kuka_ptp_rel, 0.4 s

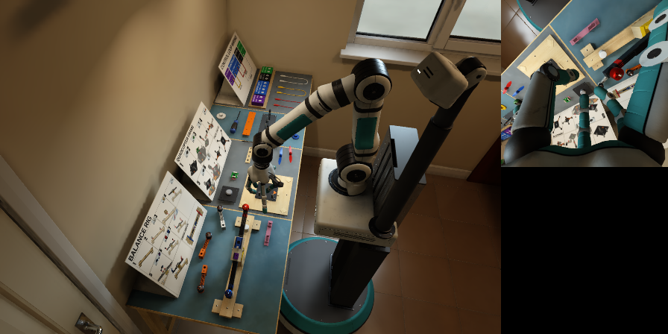R joints -8 -1 139 1 42 8, 390 53 273, 0 1 -100, 100 0 0, 36, tips 0 -28 146, 112 -36 129, 15 21 147, -15 20 147, -112 -37 130. Torso joints 780. Base. Camera 279 887 1378, 12 -64 -76, -98 -19 1

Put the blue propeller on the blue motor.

PTP_REL {A1 15.00, A2 0.85, A3 1.02, A4 -0.06, A5 -1.90, A6 -14.95}
GRIP(35.9)
SET_thumb({thumb_x 0.0, thumb_y 1.1, thumb_z 2.4})
SET_index({index_x 1.0, index_y -1.0, index_z -1.0})
SET_middle({middle_x 4.5, middle_y 5.3, middle_z 3.0})
SET_ring({ring_x -3.4, ring_y 5.2, ring_z 3.0})
SET_little({little_x -1.0, little_y -1.0, little_z -2.0})
